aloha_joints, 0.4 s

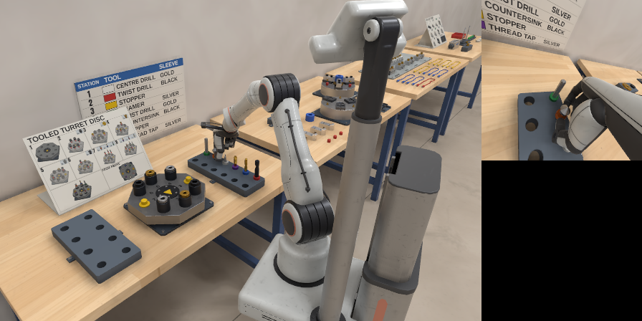R joints 41 30 97 -7 18 15, 610 -444 39, 13 10 -99, 57 -82 -1, 7, tips 24 47 153, 25 89 155, 9 61 93, -14 58 83, -30 58 75. Torso joints 449. Base. Camera -131 803 855, 39 -78 -50, -89 -45 1
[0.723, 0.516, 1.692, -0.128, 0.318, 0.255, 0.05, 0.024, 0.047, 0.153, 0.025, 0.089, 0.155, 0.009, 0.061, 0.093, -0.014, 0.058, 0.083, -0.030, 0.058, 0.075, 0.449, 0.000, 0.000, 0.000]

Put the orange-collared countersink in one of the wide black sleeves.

[0.708, 0.441, 1.669, -0.170, 0.433, 0.247, 0.00, 0.027, 0.066, 0.145, 0.029, 0.070, 0.145, 0.009, 0.063, 0.090, -0.015, 0.060, 0.079, -0.031, 0.059, 0.072, 0.449, 0.000, 0.000, 0.000]
